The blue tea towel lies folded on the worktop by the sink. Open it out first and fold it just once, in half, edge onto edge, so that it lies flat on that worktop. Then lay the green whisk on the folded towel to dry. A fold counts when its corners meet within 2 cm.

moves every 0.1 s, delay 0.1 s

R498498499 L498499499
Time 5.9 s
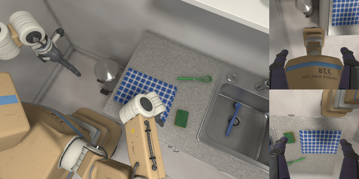C573 R511690280500600501410499543126t500426646i500574647e507612224 L429663325500600501590501457126t500575646i500426647e365601308

R499498500
R501499503502501500500
R504499507506503500500
R509499512510506500500
R514498517514508501500
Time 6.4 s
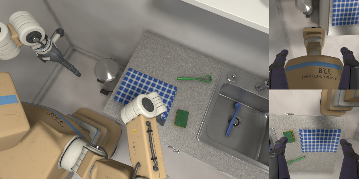C573 R513690282499600504411498545126t500426646i500574647e508613224 L429663325500600501590501457126t500575646i500426647e365601307

R519497522517510501500
R523495526521513501500e515524482
R528494530524516502500
R533492533527519504500
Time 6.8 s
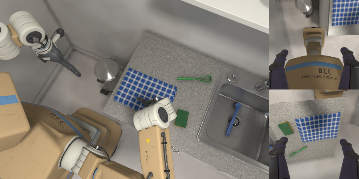C573 R521690292500596527418484555126t500426646i500574647e514621217 L429663325500600501590501457126t500575646i500426647e365601308

R538491535529522506500e520544482
R541490536531525508500
R545489537532527510500e519555490
R548491536532529513500
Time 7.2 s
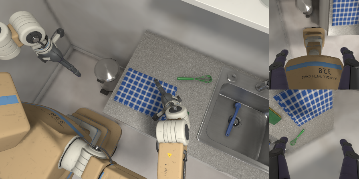C573 R539686309507575566444448565126t500426646i500574647e524644210 L429663325500600501590501457126t500575646i500426647e365601308

R549495535532531517500
R547500536532532520500
R544505538531533523500
R537511541528532525500e507565535
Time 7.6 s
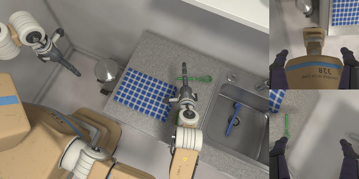C573 R558684322522549585482417552126t500426646i500574647e528663212 L429663325500600501590501457126t500575646i500426647e364601307

R527517546526531528500
R516522547524529529500e496553550
R507525550522529530500
R500524550521530531500e485539562
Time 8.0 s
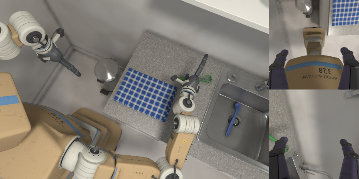C573 R572693342546530584540409511126t500426646i500574647e529693235 L429663325500600501590501457126t500575646i500426647e364601308

R499525548521534534500e481530567
R502525537521539533500e478520565
R504527522520541530500 L498499499
R505527507518540526500
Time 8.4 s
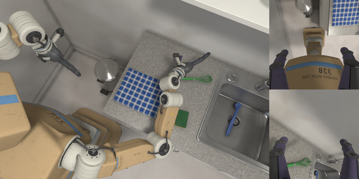C573 R574703358565534568569435467126t500425646i500574647e523701255 L429663325500600501590501457126t500575646i500426647e364601307

R503526495515537522500
R499523489513535519500
R494520487512532516500
R490518486511530513500
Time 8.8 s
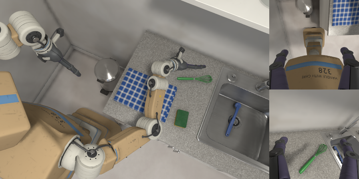C573 R576715358579547539556470423126t500425646i500574647e515703271 L429663325500600501590501457126t500575646i500426647e365601307

R487516486510527511500e484494526
R486512487509523509500
R485509489508520507500
R487506491506516506500e488495517
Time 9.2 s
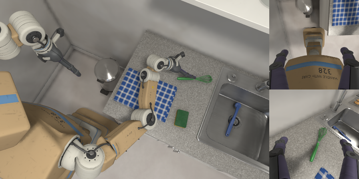C573 R571723352580557516526490404126t500425646i500574647e509701280 L429663325500600501590501457126t500575646i500426647e365601307

R489504493505513505500
R491502495503509503500
R494500497502505501500
R497498498
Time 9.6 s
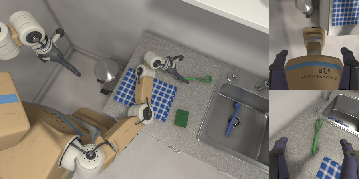C573 R567726349578562506508499400126t500425646i500574647e506700284 L429663325500600501590501457126t500575646i500426647e365601307

hold
hold
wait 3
R497496498
hold
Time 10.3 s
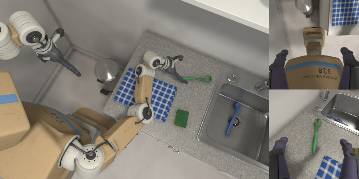C573 R567726349578562505507500400126t500425646i500574647e506699284 L429663325500600501590501457126t500575646i500426647e365601307

R497496498
hold
hold
hold
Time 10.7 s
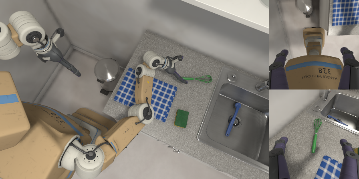C573 R566725349578562505507500400126t500425646i500574647e506699284 L429663325500600501590501457126t500575646i500426647e365601307

R498500499e494502506 L498501499
R498507499e490509510 L498508499e501509501
R498516499e487517513 L498516500e500517501
R498523500e484522514 L498523500e500522502
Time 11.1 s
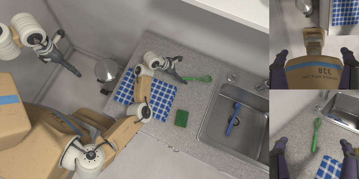C573 R566729349578562506507500400126t500425646i500574647e503703287 L429667325500600501590501457126t500575646i500426647e364604307

R499523499e483522515 L498525499e501522503
R498523498e482521514 L498524499e501522503
R498519498e483519514 L498520499e501521502
R498517499e482516516 L498518499e501521501
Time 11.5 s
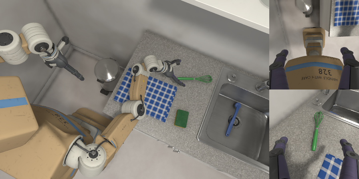C573 R566739349578563506508500400126t500425646i500574647e497712292 L429677325499600501590501457126t500575646i500426647e364613308

R498510499e482512517 L498512499e501521500
Re484504515
hold
R498497499
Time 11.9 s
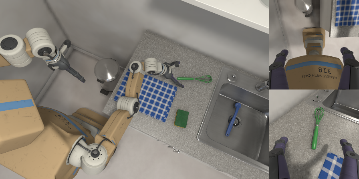C573 R566742349578562506508500400126t500425646i500574647e492716296 L429680325500600501590501457126t500575646i500426647e363618307

hold
hold
R501501499t500504500i500497500 L498500500
R504505499500501499500t500509503i500487504
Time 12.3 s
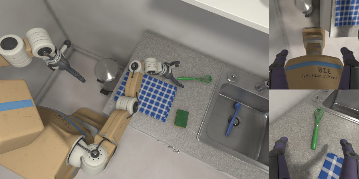C573 R566743349578562505507500400126t500426646i500574647e491715297 L429680325500600501590501457126t500575646i500426647e364618307

R507510497t500503500i500496500
R509513497500502498500t500510499i500490499
R511514497500502498500
R511514498501502498500t500508499i500492499
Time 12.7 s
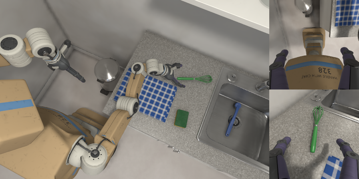C573 R570748349579561503505499400110t500436647i500563648e491716296 L429680325500600501590501457126t500575646i500426647e363618307

R511514497501501498500t500507500i500490500
R510513497501501498500t500507500i500489500
R508510497500501498500t500507500i500489500
R506506498t500507500i500489500
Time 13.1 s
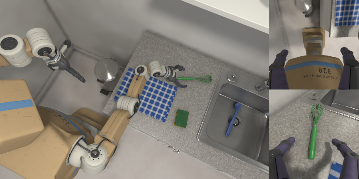C573 R575754348581559502502500400089t500445646i500551647e492715297 L429680325500600501590501457126t500575646i500426647e363618307

R502502499500500499500t500507500i500489500
Rt500507500i500489500
Rt500507500i500490500
Rt500508500i500495500
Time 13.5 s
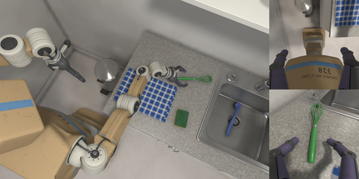C573 R577756348582558501502499400066t500455646i500537647e492713297 L429680325500600501590501457126t500575646i500426647e363618307

Rt500508500i500496500
Rt500503500i500493499
R498498497t500512498i500478495
Rt500505500i500500499
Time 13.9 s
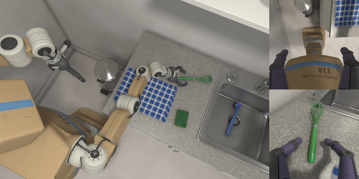C573 R577756348582558501502499400053t500462646i500531647e492713297 L429680325500600501590501457126t500575646i500426647e363618307

R498497497i500506501
hold
hold
hold
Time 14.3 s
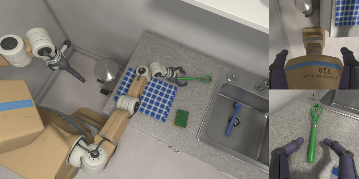C573 R577756348582558501502500400050t500466646i500532647e492714297 L429680325500600501590501457126t500575646i500426647e363618307

R498499498
R498501498
R498503498t500503500i500498500
R499504499t500505499i500493499
R499503499t500501500i500499500
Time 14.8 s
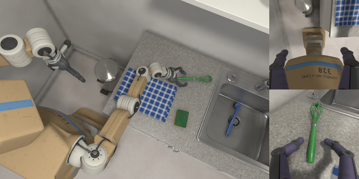C573 R577757348582558501502499400049t500467646i500532647e492714297 L429680325500600501590501457126t500575646i500426647e363618307

R499502498t500500501i500499500
Rt500499500i500502500
Ri500501500
hold
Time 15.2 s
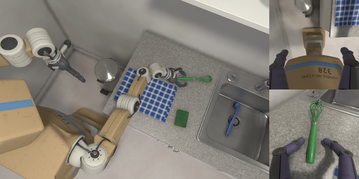C573 R578759348582558501502499400045t500469646i500530647e492713297 L429680325500600501590501457126t500575646i500426647e363618307

hold
Rt500511500i500488500
hold
Rt500508500i500492500
Rt500505499i500492498
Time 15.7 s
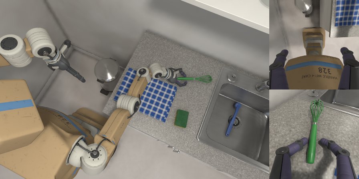C573 R578759348582558501502499400026t500478646i500521647e492713297 L429680325500600501590501457126t500575646i500426647e363618307

Rt500503500i500497500
Rt500506498i500490497
Rt500513495i500481492
Rt500499501i500502501
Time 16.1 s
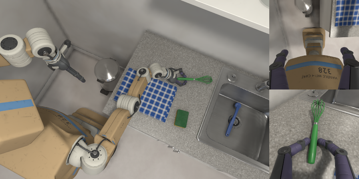C573 R578759348582558501502499400014t500483645i500514645e492713297 L429680325500600501590501457126t500575646i500426647e363618307

Rt500500501i500499500
Rt500508497i500489496
Rt500516493i500477489
Rt500517492i500476488
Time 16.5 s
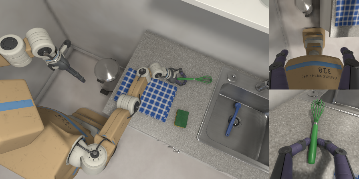C573 R577759348582558501502499400012t500484645i500513645e492713297 L429680325500600501590501457126t500575646i500426647e363618307

Rt500517493
hold
Ri500477489
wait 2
R497492498
R497486497
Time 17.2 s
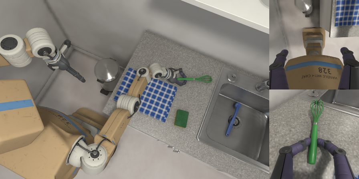C573 R578759348582558501502499400011t500485645i500512645e492713297 L429680325500600501590501457126t500575646i500426647e363618307

R496479494
R495476492
R496483493
R497492496
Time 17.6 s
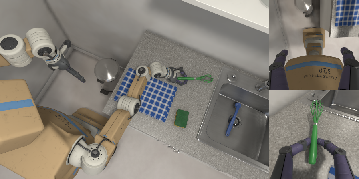C573 R576752346581558502502500400011t500486645i500512645e493716296 L429680325500600501590501457126t500575646i500426647e363618307

R498497498i500476488
hold
hold
hold
R501491490500501500500
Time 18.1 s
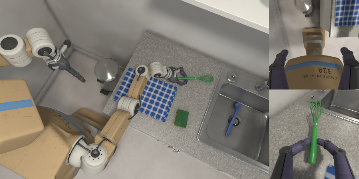C573 R576751346582558501502499400011t500485645i500512645e493716296 L429680325500600501590501457126t500575646i500426647e363618307

R504485479500502500500
R509481467500503500500
R512480459500504499500
R516485454500505499500
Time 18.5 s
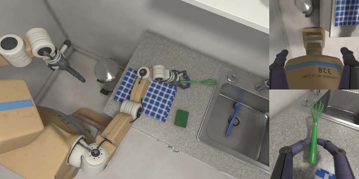C573 R579746337581558499499500400011t500485645i500512645e496719292 L429680325500600501590501457126t500575646i500426647e363618307

R518492452500505500500
R521496453500505500500e520508475
R522498454500506500500
R522498454500506500500
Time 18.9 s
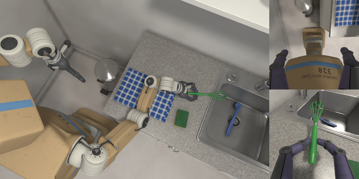C573 R588743318581558494493500400011t500485645i500512645e504724281 L429680325500600501590501457126t500575646i500426647e363618307

R522498452499505500500
R523497452499505499500
R524497453500505499500e514506472
R524497453500505500500
